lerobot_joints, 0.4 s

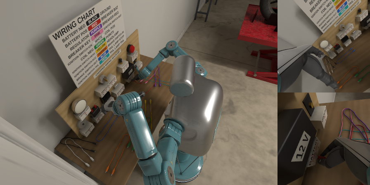R joints 111 38 -122 106 -126 65 20, 609 -207 862, 68 39 -61, -4 -82 -57, 1, tips 15 34 124, 16 56 126, 6 45 63. L joints 33 124 32 107 125 -93 32, 329 341 1283, 0 0 -100, -100 0 0, 96, tips 15 12 123, 21 -106 124, 4 -106 125. Torso joints 231. Base. Camera 13 601 1927, 35 -52 -78, -87 -49 -6
{"right_j1.pos": 111.2, "right_j2.pos": 38.1, "right_j3.pos": -121.7, "right_j4.pos": 106.1, "right_j5.pos": -126.3, "right_j6.pos": 65.1, "right_j7.pos": 20.3, "right_grip.pos": 1, "right_thumb_x.pos": 14.6, "right_thumb_y.pos": 34.0, "right_thumb_z.pos": 124.0, "right_index_x.pos": 16.0, "right_index_y.pos": 56.0, "right_index_z.pos": 125.8, "right_middle_x.pos": 6.4, "right_middle_y.pos": 44.6, "right_middle_z.pos": 62.6, "left_j1.pos": 33.4, "left_j2.pos": 123.8, "left_j3.pos": 32.2, "left_j4.pos": 107.0, "left_j5.pos": 125.2, "left_j6.pos": -92.6, "left_j7.pos": 31.8, "left_grip.pos": 100, "left_thumb_x.pos": 15.1, "left_thumb_y.pos": 12.0, "left_thumb_z.pos": 123.1, "left_index_x.pos": 21.2, "left_index_y.pos": -105.6, "left_index_z.pos": 124.2, "left_middle_x.pos": 4.1, "left_middle_y.pos": -106.2, "left_middle_z.pos": 125.3, "t1.pos": 231.4, "forward.pos": 0.0, "left.pos": 0.0, "turn_left.pos": 0.0}

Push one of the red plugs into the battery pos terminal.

{"right_j1.pos": 111.2, "right_j2.pos": 38.1, "right_j3.pos": -121.7, "right_j4.pos": 106.0, "right_j5.pos": -126.3, "right_j6.pos": 64.9, "right_j7.pos": 20.1, "right_grip.pos": 0, "right_thumb_x.pos": 17.8, "right_thumb_y.pos": 49.5, "right_thumb_z.pos": 119.0, "right_index_x.pos": 18.6, "right_index_y.pos": 39.4, "right_index_z.pos": 119.7, "right_middle_x.pos": 6.4, "right_middle_y.pos": 44.6, "right_middle_z.pos": 62.4, "left_j1.pos": 33.3, "left_j2.pos": 123.8, "left_j3.pos": 32.2, "left_j4.pos": 107.0, "left_j5.pos": 125.2, "left_j6.pos": -92.6, "left_j7.pos": 31.8, "left_grip.pos": 100, "left_thumb_x.pos": 15.1, "left_thumb_y.pos": 12.0, "left_thumb_z.pos": 123.1, "left_index_x.pos": 21.2, "left_index_y.pos": -105.6, "left_index_z.pos": 124.2, "left_middle_x.pos": 4.1, "left_middle_y.pos": -106.2, "left_middle_z.pos": 125.3, "t1.pos": 231.4, "forward.pos": 0.0, "left.pos": 0.0, "turn_left.pos": 0.0}
